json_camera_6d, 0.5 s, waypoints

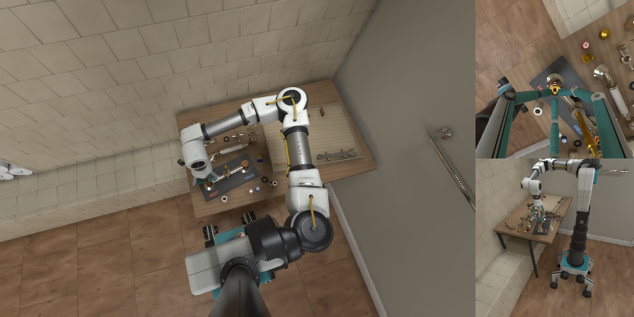R -142 94 1012, 0 36 93, 68 -68 26, 12, tips 0 -13 199, 11 6 199, -11 6 199. Base. Camera 1865, 0 -36 -93
{"arm": {"position": [-0.142, 0.094, 1.012], "rotation": [-0.730, -0.638, 0.246, 0.684, -0.681, 0.261], "gripper": 0.012, "thumb": [0.000, -0.013, 0.199], "index": [0.011, 0.006, 0.199], "middle": [-0.011, 0.006, 0.199]}, "base": [0.000, 0.000, 0.000]}

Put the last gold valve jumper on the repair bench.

{"arm": {"position": [-0.142, 0.104, 1.036], "rotation": [-0.730, -0.638, 0.245, 0.684, -0.681, 0.261], "gripper": 0.013, "thumb": [0.000, -0.012, 0.199], "index": [0.011, 0.007, 0.199], "middle": [-0.011, 0.006, 0.199]}, "base": [0.000, 0.000, 0.000]}
